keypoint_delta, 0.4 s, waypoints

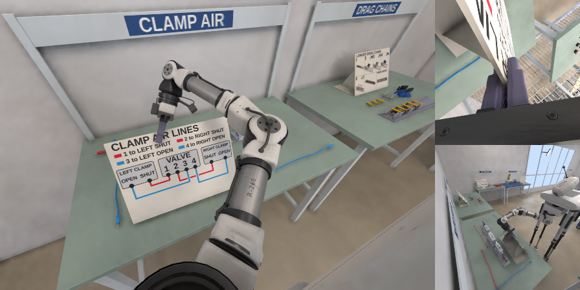R -199 384 437, -27 77 -58, 33 -49 -80, 3. Base. Head -25 43. Camera 630, 0 68 73, 100 0 0

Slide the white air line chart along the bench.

R528498486486498507479503513 B500500500
